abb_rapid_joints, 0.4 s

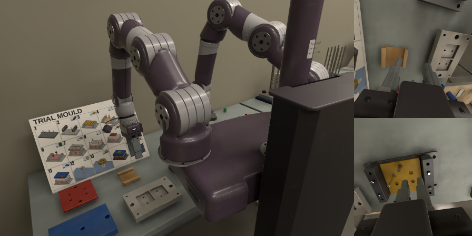R joints -26 46 6 115 0 12 16, 382 -35 124, 0 0 -100, 17 -99 0, 18. L joints 10 47 14 99 0 35 -91, 394 249 121, -26 -4 -96, -95 -15 26, 45. Torso joints 863. Base. Camera -378 387 644, 83 -34 -44, -40 -91 -5
T_ROB_R: MoveAbsJ [-25.6,46.2,6.2,115.2,-0.3,12.1,16.1], vmax, fine, tool0;
T_ROB_R: g_MoveTo 17.8;
T_ROB_L: MoveAbsJ [9.9,47.3,13.6,99.3,-0.4,35.0,-90.7], vmax, fine, tool0;
T_ROB_L: g_MoveTo 45.0;
Set_torso [862.8];
Set_base [0.0,0.0,0.0];

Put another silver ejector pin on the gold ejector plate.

T_ROB_R: MoveAbsJ [-12.2,46.4,7.2,114.9,-1.7,11.3,4.2], vmax, fine, tool0;
T_ROB_L: MoveAbsJ [9.9,47.2,13.6,99.4,-0.4,35.0,-90.7], vmax, fine, tool0;
Set_base [-0.2,0.0,0.0];
